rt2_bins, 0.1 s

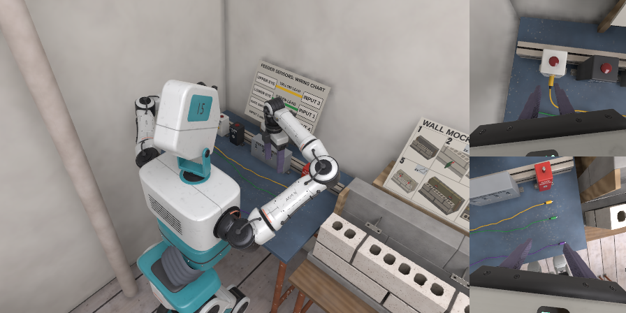R 414 -72 265, 4 -7 -100, -38 -92 5, 83. L 586 482 103, 29 8 -95, 27 -96 0, 34. Base. Camera -391 -615 1130, 55 52 -66, 69 -72 0

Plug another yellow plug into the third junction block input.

0 134 126 121 126 125 116 108 126 129 129 128 128 140 186 128 128 128
